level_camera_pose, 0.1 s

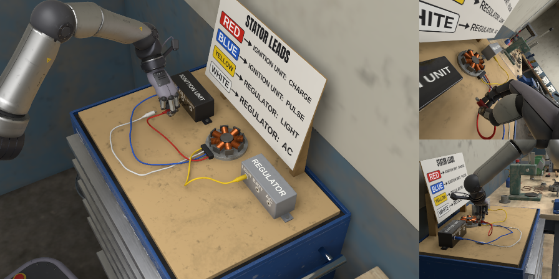R -107 993 1097, -1 100 1, 50 1 -86, 6, tips 14 31 103, 19 49 105, 5 49 104, -8 36 47. Base. Camera 1067, 0 71 70, 100 0 0
R473748524499600501550501414006t500500500i500500500m500500500r500500500 B500500500

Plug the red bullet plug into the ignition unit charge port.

R475754529499600501550501414000t502519492i499490495m500492496
